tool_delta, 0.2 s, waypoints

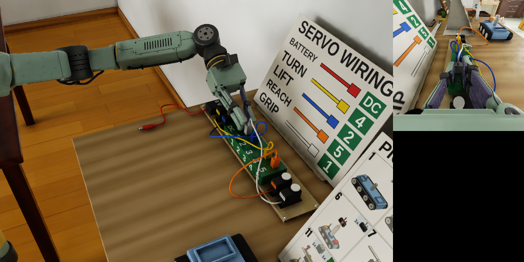R 116 609 740, 36 37 -86, -92 -2 -39, 15. Base. Camera 678, 0 66 75, 100 0 0

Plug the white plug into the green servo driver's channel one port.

R500498500501500501513 B500500500
